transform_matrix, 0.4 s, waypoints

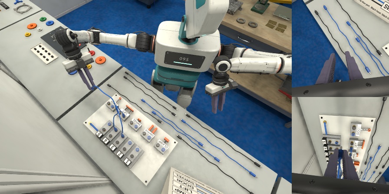R 368 -458 1113, 34 30 -89, -79 60 -10, 13. L 343 219 1057, 39 28 -88, 57 -82 0, 28. Base. Camera 737 -93 1767, -48 -9 -87, -19 98 0
right matrix: -0.503 -0.794 0.341 0.368 -0.743 0.599 0.299 -0.458 -0.442 -0.103 -0.891 1.113; gripper: 0.013
left matrix: 0.720 0.575 0.388 0.343 0.504 -0.818 0.276 0.219 0.477 -0.003 -0.879 1.057; gripper: 0.028
base: 0.000 0.000 0.000

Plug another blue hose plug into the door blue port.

right matrix: -0.433 -0.796 0.422 0.359 -0.585 0.605 0.541 -0.402 -0.686 -0.013 -0.727 0.981; gripper: 0.000
left matrix: 0.720 0.575 0.389 0.343 0.503 -0.818 0.277 0.219 0.478 -0.004 -0.879 1.057
